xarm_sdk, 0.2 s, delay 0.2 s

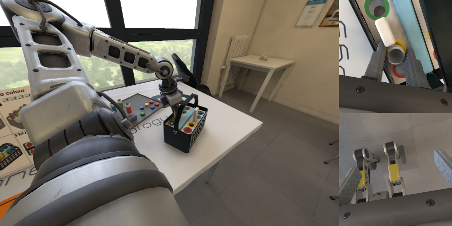R 351 -198 1047, 0 0 -100, 0 -100 0, 110. L 331 406 890, 27 -6 -96, -18 -98 1, 28. Base. Head 58 36. Camera 86 74 1191, 43 69 -59, 85 -53 0
right.set_servo_cartesian([351.0, -198.2, 1047.0, 180.0, 0.0, 0.0])
right.set_gripper_position(850)
left.set_servo_cartesian([330.9, 405.7, 890.3, 179.5, -15.9, -10.1])
left.set_gripper_position(214)
base.move(0.0, 0.0, 0.0)
head.move(58.0, 35.9)

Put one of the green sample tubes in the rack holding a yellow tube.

right.set_servo_cartesian([350.9, -198.2, 1047.0, 180.0, 0.0, 0.0])
left.set_servo_cartesian([330.8, 407.3, 924.6, 179.4, -15.9, -10.1])
head.move(57.9, 35.9)
